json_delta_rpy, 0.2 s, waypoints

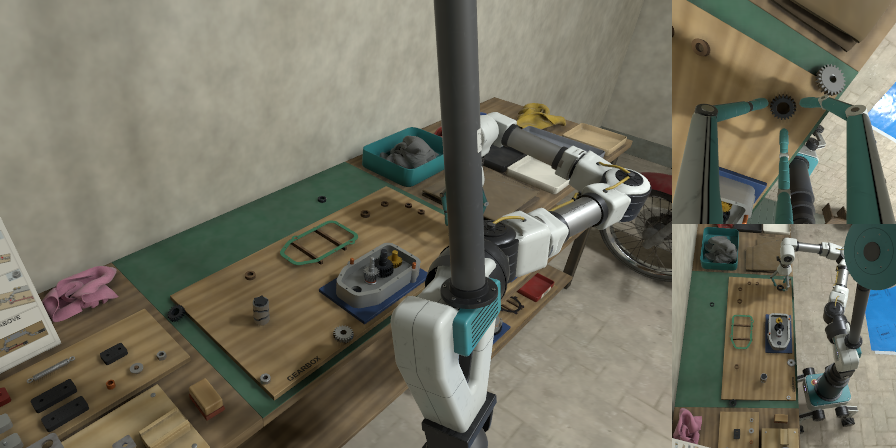R 290 -565 47, 0 0 -100, -98 19 0, 56, tips 0 -35 199, 30 17 199, -30 17 200. Base. Camera -138 632 872, 48 -67 -56, -80 -60 3

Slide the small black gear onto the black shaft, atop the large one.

{"arm": {"position": {"x": 0.9, "y": -0.2, "z": -4.5}, "rotation": {"roll": -0.3, "pitch": 0.1, "yaw": 0.0}, "thumb": {"thumb_x": 0.0, "thumb_y": -0.2, "thumb_z": 0.0}, "index": {"index_x": 0.2, "index_y": 0.1, "index_z": 0.0}, "middle": {"middle_x": -0.2, "middle_y": 0.0, "middle_z": 0.0}}, "base": {"forward": 0.0, "left": -0.1, "turn_left": 0.0}}
